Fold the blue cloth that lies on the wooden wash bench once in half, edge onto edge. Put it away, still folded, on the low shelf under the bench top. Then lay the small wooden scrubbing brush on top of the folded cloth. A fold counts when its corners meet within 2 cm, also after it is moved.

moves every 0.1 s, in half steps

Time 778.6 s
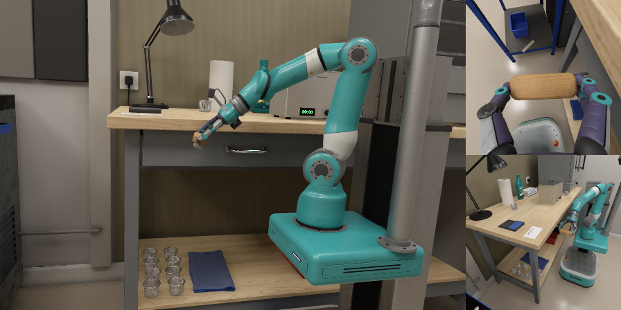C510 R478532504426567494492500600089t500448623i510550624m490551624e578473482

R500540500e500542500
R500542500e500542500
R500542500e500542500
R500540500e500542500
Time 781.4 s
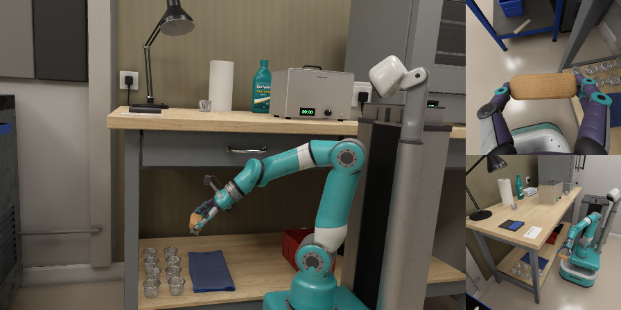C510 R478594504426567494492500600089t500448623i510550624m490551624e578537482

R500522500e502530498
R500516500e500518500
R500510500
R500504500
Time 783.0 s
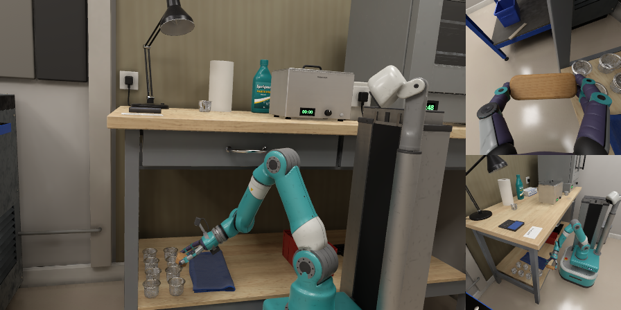C510 R466636528417553482493521597089t500448623i510550624m490551624e539548512

R509570584511526509500
R517568581514528507500
R523570581516526503500
R527568581514524499500
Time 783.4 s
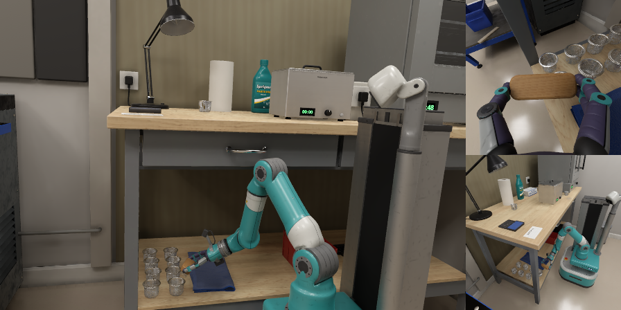C510 R470651546414551503511512599089t500448623i510550624m490551624e532559526

R525564583512516497500
R519558587510508493500
R509542594503498490500
R506524598499490486500
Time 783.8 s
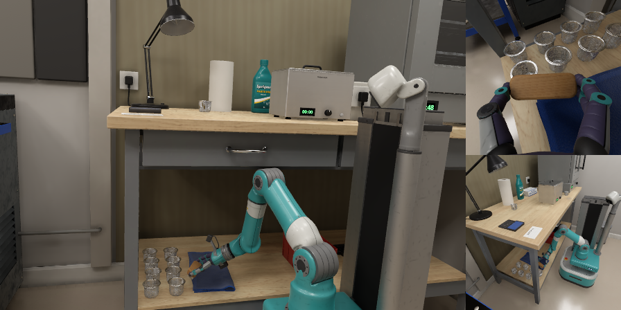C510 R473662565417555508514508599089t500448623i510550624m490551624e533569539

R514514601501488480500
R526510603504492474500
R532514602504502466500
R534518596502512462500
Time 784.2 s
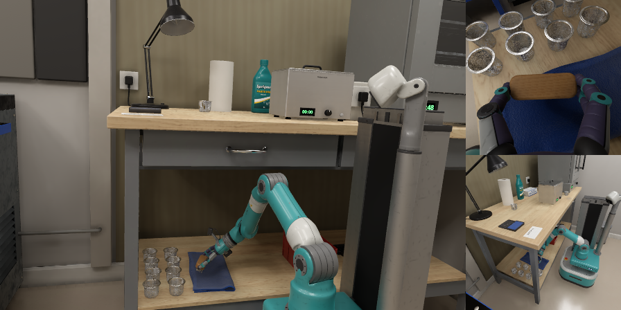C510 R480666587430571506512504599089t500448623i510550624m490551624e537575545

R529520578500520468500
R519518559500522474500
R510514541501518482500
R506506528501512488500
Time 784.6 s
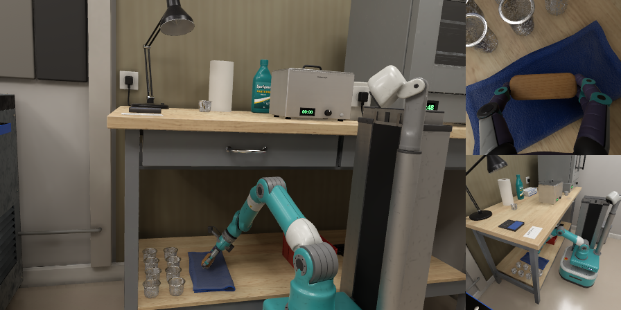C510 R484670600444582514526501597089t500448623i510550624m490551624e536579547

R503502514502508494500
hold
hold
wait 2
R500500500
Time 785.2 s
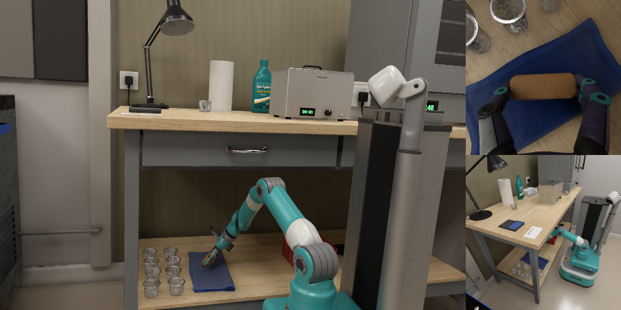C510 R484670601446583516528500596089t500448623i510550624m490551624e536579547

R500506500
R500510500
R500510500
R500510500
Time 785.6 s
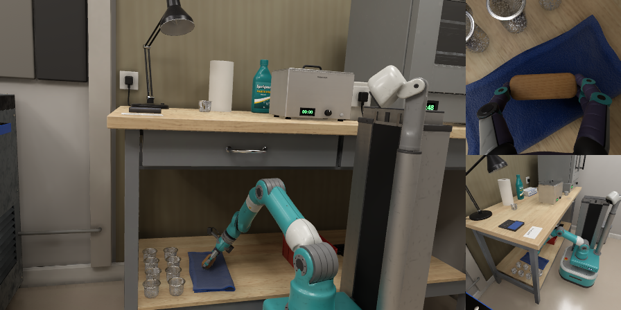C510 R484672601446583516528500596089t500448623i510550624m490551624e536580548

R500512500
R500512500
R500512500
R500512500
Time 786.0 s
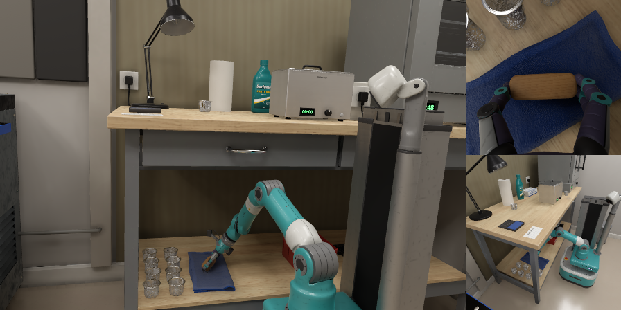C510 R484674601446583516528500596089t500448623i510550624m490551623e535582548

R500512500
R500500500
hold
hold
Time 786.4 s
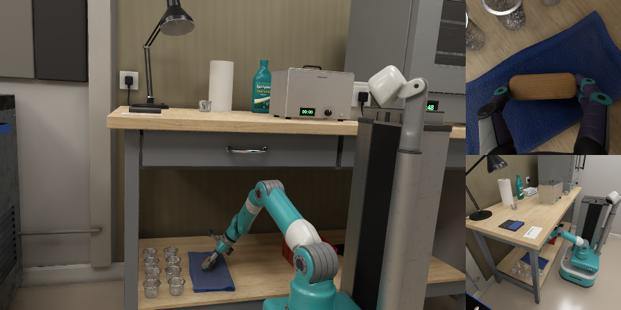C510 R484674601446583516528500596089t500447622i510550624m490551623e535582549

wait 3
Rt500523501i500482501m500481501
Rt500511501i500492501m500492501
Rt500499500i500501500m500501500
Rt500498500i500502500m500502500
Rt500497500i500503500m500503500
Rt500497500i500503500m500504500
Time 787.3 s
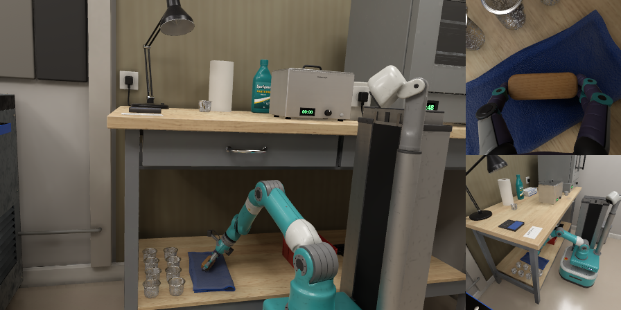C510 R484674601446583516528500596094t500444622i510553623m490553623e535582549

Rt500492500i500509500m500509500
Ri500509500
Rm500505500
hold
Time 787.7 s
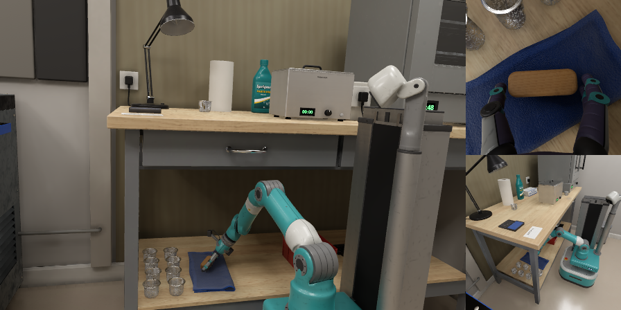C510 R484674601446583516528500596106t500436622i510563623m490562623e535582549

hold
R502488498
R502474498
R502456498
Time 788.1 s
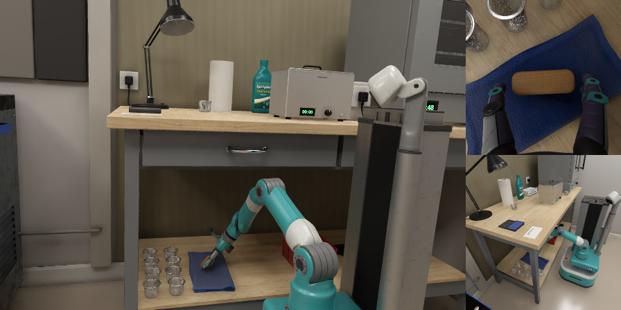C510 R484670600446583516528500596106t500436622i510563623m490562623e536580548

R502442498498498498500
R483450481496490492500
R455472459495478482500
R440490437494470474500
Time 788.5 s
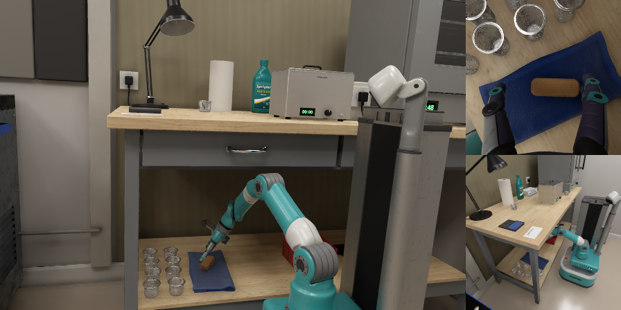C510 R479662594452587508517500598106t500436622i510563623m490562623e534575543

R441502423494466468500
R453506411494462462500
R464504402496458458500
R476496399501458456500
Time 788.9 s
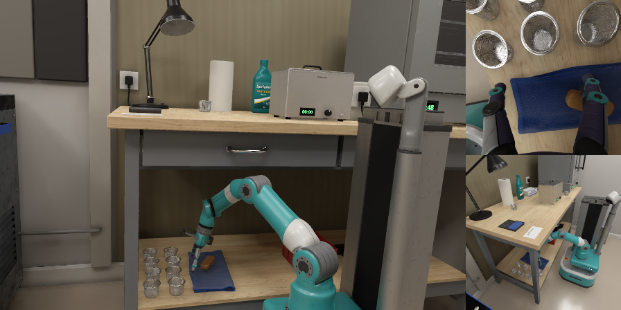C510 R470663574478597495489503599106t500436622i510563623m490562623e522576536

R482488399509456449500
R490472402517456453500
R494456404522454461500
R500446406523452475500
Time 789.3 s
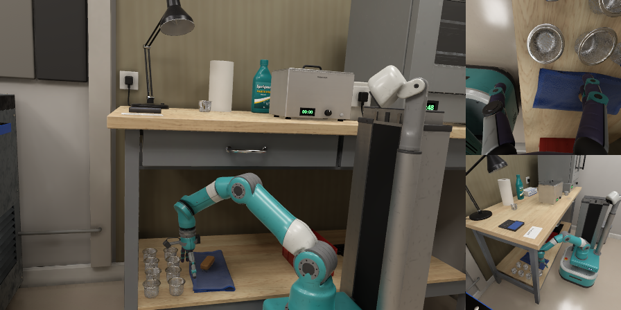C510 R468656554509599507458498591106t500436622i510563623m490562623e513571521

R507444409517452487500
R517444409514450493500
R525448408512450495500
R533454410510448497500
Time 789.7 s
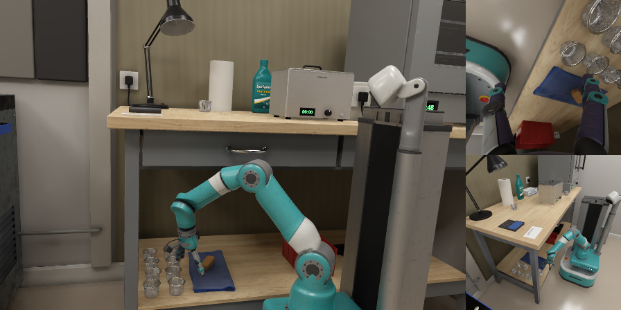C510 R472644534508597522428491568106t500436622i510563623m490562623e519557505

R541458411508448500500
R545466421506452500500
R544476435504458500500
R535486452502470498500
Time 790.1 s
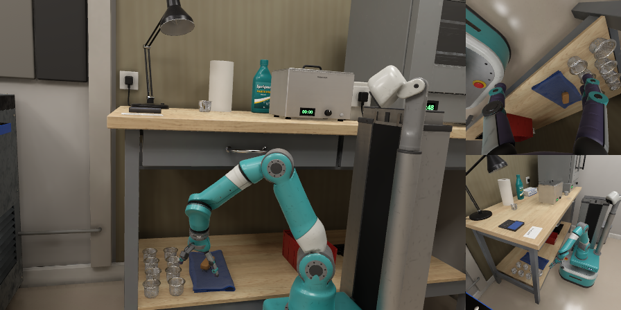C510 R480637519499596528409488540106t500436622i510563623m490562623e533547494

R526490466502478498500
R515496481502488500500
R506498494500496500500
hold
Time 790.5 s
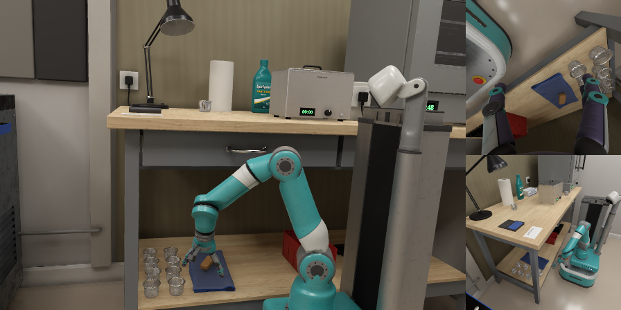C510 R483636515498596529406488533106t500436622i510563623m490562623e538545492

hold
hold
hold
hold
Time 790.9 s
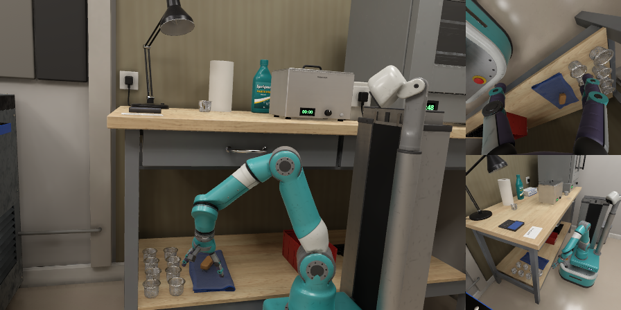C510 R483636516498596529406488533106t500436622i510563623m490562623e538545492

hold
hold
hold
hold
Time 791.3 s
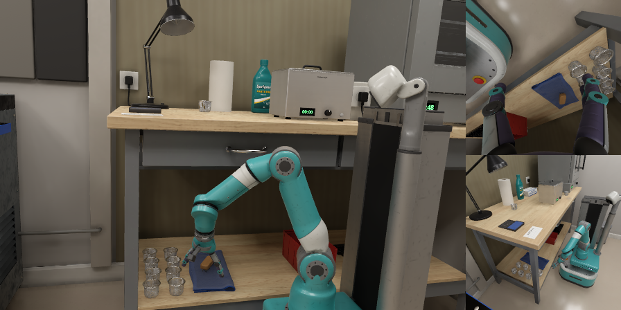C510 R483636516498596529406488533106t500436622i510563623m490562623e538545492

done
